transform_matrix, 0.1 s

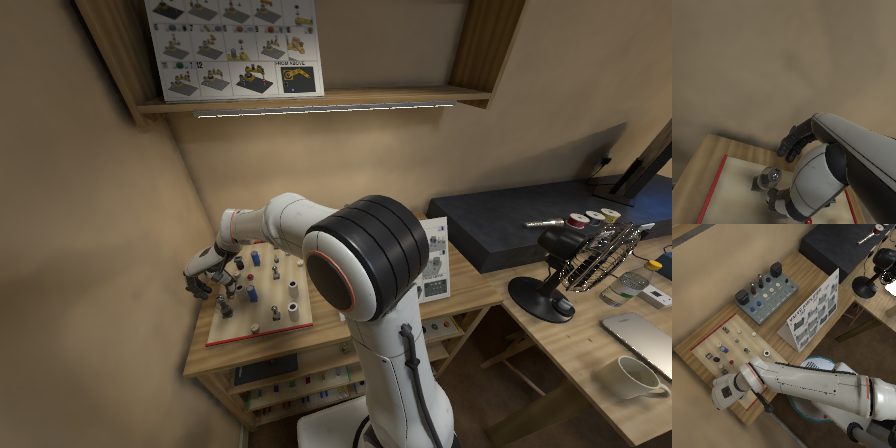R 531 375 951, 0 0 -100, 38 93 0, 56, tips 21 27 176, 34 105 178, 9 105 178, -14 57 94, -30 56 84. Base. Camera 25 134 1545, 77 -21 -61, -27 -96 0
matrix: -0.926 0.377 0.000 0.531 0.377 0.926 -0.002 0.375 -0.001 -0.002 -1.000 0.951; gripper: 0.056; thumb: 0.021 0.027 0.176; index: 0.034 0.105 0.178; middle: 0.009 0.105 0.178; ring: -0.014 0.057 0.094; little: -0.030 0.056 0.084
base: 0.000 0.000 0.000

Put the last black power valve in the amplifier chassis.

matrix: -0.926 0.378 0.001 0.531 0.378 0.926 -0.001 0.375 -0.001 0.000 -1.000 0.931; index: 0.034 0.104 0.178
